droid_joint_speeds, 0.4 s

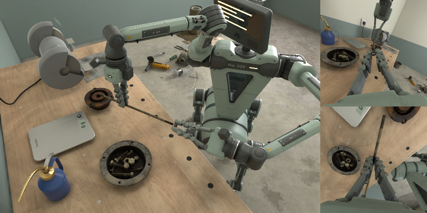R joints 142 -11 121 75 37 91 55, 525 -417 155, 0 0 -100, -97 25 0, 6. L joints 104 14 -109 68 25 55 110, 581 -204 143, -25 -97 0, -83 22 51, 12. Torso joints 231. Camera 1079 -137 715, -70 -18 -69, -25 97 0

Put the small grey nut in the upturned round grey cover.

[0.00, 0.00, 0.00, 0.00, 0.00, 0.00, 0.00, 1.00, 0.01, 0.04, -0.01, 0.00, -0.02, 0.04, 0.00, 1.00, 0.000]
